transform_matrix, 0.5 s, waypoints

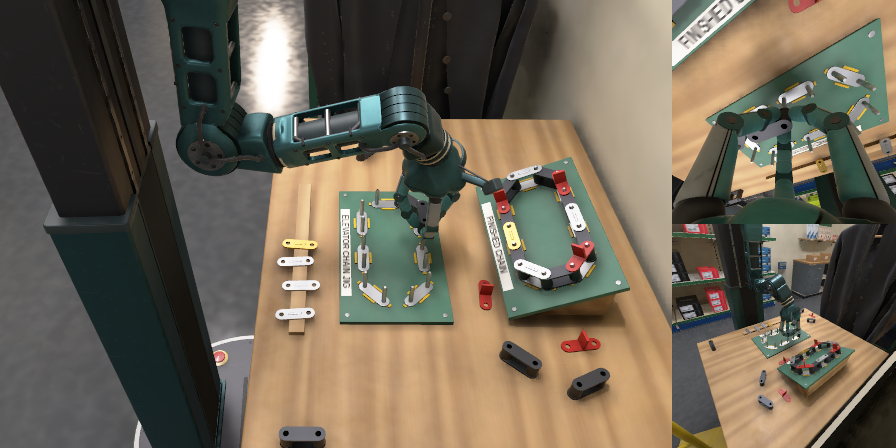R 360 -1 71, -1 0 -100, -89 -46 1, 13, tips 0 -14 152, 13 8 152, -13 7 152. Base. Camera 177 -681 752, 4 71 -70, 100 -5 1
matrix: 0.463 -0.887 -0.007 0.360 -0.887 -0.463 0.001 -0.001 -0.004 0.006 -1.000 0.071; gripper: 0.013; thumb: 0.000 -0.014 0.152; index: 0.013 0.008 0.152; middle: -0.013 0.007 0.152
base: 0.000 0.000 0.000

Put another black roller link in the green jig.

matrix: 0.467 -0.884 -0.006 0.361 -0.884 -0.467 0.019 -0.002 -0.020 -0.004 -1.000 0.069; gripper: 0.000; thumb: 0.000 -0.005 0.147; index: 0.001 0.001 0.145; middle: 0.000 0.000 0.144
